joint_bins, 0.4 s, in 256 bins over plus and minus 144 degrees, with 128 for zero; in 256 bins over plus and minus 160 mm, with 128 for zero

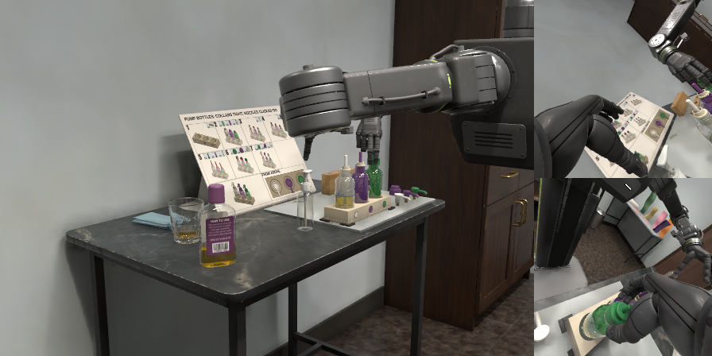R joints 97 47 -107 101 129 -65 -77, 441 -126 147, 0 0 -100, -46 89 0, 43, tips 12 11 105, 20 67 105, 6 67 106, -8 34 55, -18 32 49. L joints 79 76 -93 134 6 -17 76, 476 136 220, 47 -43 -77, -57 51 -64, 80, tips 13 7 104, 18 -86 105, 3 -85 106, -11 -86 103, -24 -86 87. Torso joints 654. Base. Camera -310 1153 397, 65 -73 -20, -75 -66 -1

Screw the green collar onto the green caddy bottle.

136 134 118 141 109 150 170 136 128 128 128 128 128 128 128 128 128 128 128 128 128 128 128 127 128 129 128 127 128 129 253 128 128 128 128 128 128 128 128 128 128 128 128 128 128 128 131 128 128 128
